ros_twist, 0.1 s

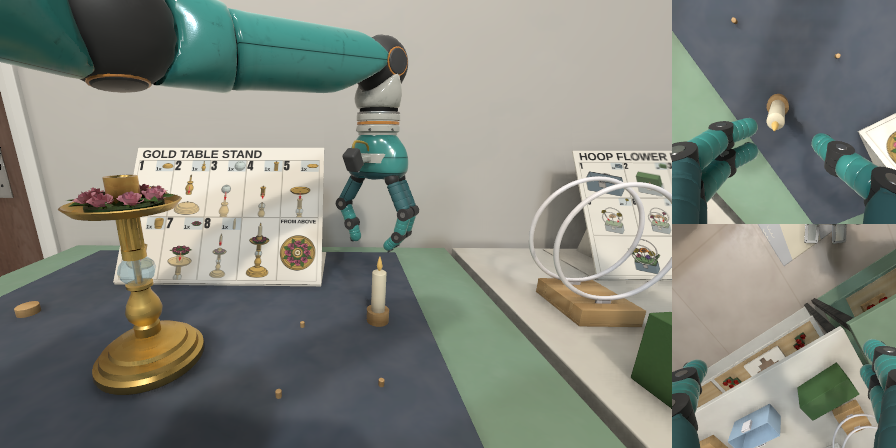R 418 -303 336, 4 -1 -100, 0 100 -1, 126, tips 0 -75 146, 12 74 147, -12 74 147. L 610 238 153, 0 0 -100, 6 100 0, 45, tips 0 32 146, 12 -30 147, -12 -30 147. Base. Camera 188 48 296, 82 50 -26, 52 -85 0

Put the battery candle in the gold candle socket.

right_twist: {linear: {x: 0.000, y: 0.000, z: 0.000}, angular: {x: 0.00, y: 0.00, z: 0.00}}
right_gripper: {position: 0.126}
right_thumb: {thumb_x: 0.000, thumb_y: 0.000, thumb_z: 0.000}
right_index: {index_x: 0.000, index_y: 0.000, index_z: 0.000}
right_middle: {middle_x: 0.000, middle_y: 0.000, middle_z: 0.000}
left_twist: {linear: {x: 0.001, y: -0.011, z: -0.028}, angular: {x: 0.00, y: 0.00, z: 0.00}}
left_gripper: {position: 0.045}
left_thumb: {thumb_x: 0.000, thumb_y: 0.000, thumb_z: 0.000}
left_index: {index_x: 0.000, index_y: 0.000, index_z: 0.000}
left_middle: {middle_x: 0.000, middle_y: 0.000, middle_z: 0.000}
cmd_vel: {linear: {x: 0.000, y: 0.000}, angular: {z: 0.00}}
